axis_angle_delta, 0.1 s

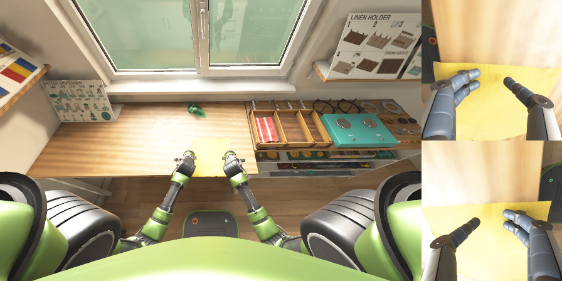R 462 -111 803, 24 -1 -97, -97 4 -24, 39, tips 0 -29 146, 12 27 146, -12 27 147. L 465 121 803, 24 0 -97, 97 3 24, 40, tips 0 29 145, 12 -28 146, -12 -28 147. Base. Head 0 58. Camera 100 0 1645, 53 0 -85, 0 -100 0

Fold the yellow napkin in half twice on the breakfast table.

right position: -1.8 -0.1 -0.3; rotation: -0.22 0.95 -0.22 0.2; gripper: 4.3; thumb: 0.0 0.0 -0.1; index: 0.0 0.4 0.1; middle: 0.0 0.3 0.1
left position: -2.0 0.0 0.0; rotation: -0.93 0.36 -0.03 0.1; gripper: 4.1; thumb: 0.0 0.0 0.1; index: 0.0 -0.2 0.0; middle: 0.0 -0.1 0.0
